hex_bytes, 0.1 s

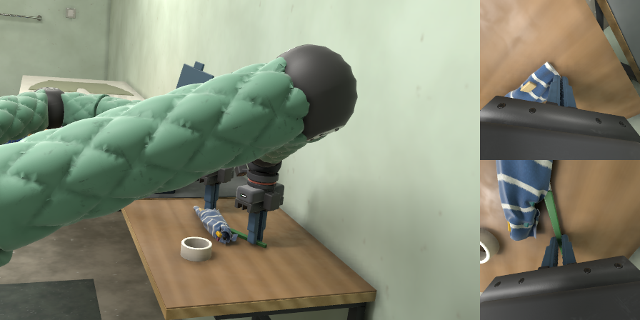R 84 459 1144, 0 100 0, 69 0 72, 9. L -27 461 1325, -1 100 0, 58 0 81, 3. Camera 476, 3 24 97, 99 -11 0

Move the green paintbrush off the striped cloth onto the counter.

7D8800805800800800EE0800800800800800800F0F
